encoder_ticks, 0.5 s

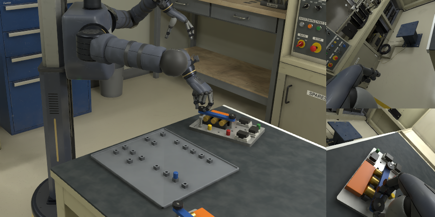R joints 89 32 -105 116 51 -96 122, 501 -130 73, 0 0 -100, 82 -57 0, 20, tips 11 29 123, 25 63 125, 6 64 125, -10 43 56, -22 42 51. L joints 49 68 -19 135 71 -101 50, 423 293 256, 0 0 -100, -100 0 0, 96, tips 15 12 123, 21 -106 124, 4 -106 125, -12 -107 122, -28 -104 102. Torso joints 561. Base. Camera 275 -1794 802, 4 91 -41, 100 -3 3
3066,2407,853,3365,2631,958,3434,20,11,29,123,25,63,125,6,64,125,-10,43,56,-22,42,51,2609,2823,1829,3589,2852,898,2613,96,15,12,123,21,-106,124,4,-106,125,-12,-107,122,-28,-104,102,561,0,0,2048

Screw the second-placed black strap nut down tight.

3095,2501,814,3422,2558,1160,3178,23,11,27,124,25,66,125,6,65,125,-10,44,56,-21,42,51,2609,2822,1828,3588,2851,899,2612,96,15,12,123,21,-106,124,4,-106,125,-12,-107,122,-28,-104,102,561,0,0,2048
